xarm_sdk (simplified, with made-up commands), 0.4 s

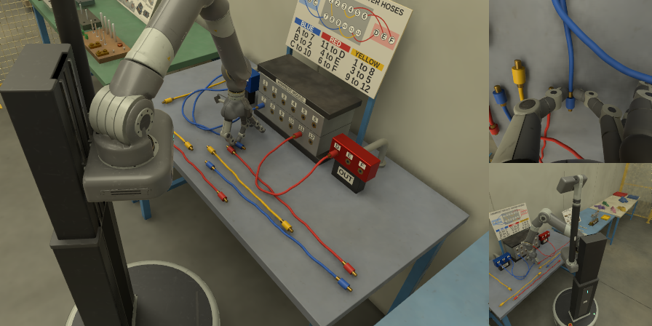R 375 398 24, 1 -14 -99, 77 64 -8, 7, tips 0 -16 176, 30 121 161, 0 14 178, -30 119 162. Base. Camera 228 -830 1026, 11 73 -67, 99 -10 5
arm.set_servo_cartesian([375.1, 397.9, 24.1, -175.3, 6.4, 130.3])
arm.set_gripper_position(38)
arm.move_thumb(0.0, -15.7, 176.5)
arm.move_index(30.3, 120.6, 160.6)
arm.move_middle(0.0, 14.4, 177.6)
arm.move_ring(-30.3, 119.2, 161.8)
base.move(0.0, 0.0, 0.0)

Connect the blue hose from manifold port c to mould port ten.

arm.set_servo_cartesian([373.1, 396.6, 20.4, -174.9, 6.5, 130.4])
arm.set_gripper_position(0)
arm.move_thumb(0.0, 13.2, 160.8)
arm.move_index(30.3, 110.9, 168.2)
arm.move_middle(0.0, -25.2, 153.8)
arm.move_ring(-30.3, 111.6, 167.9)
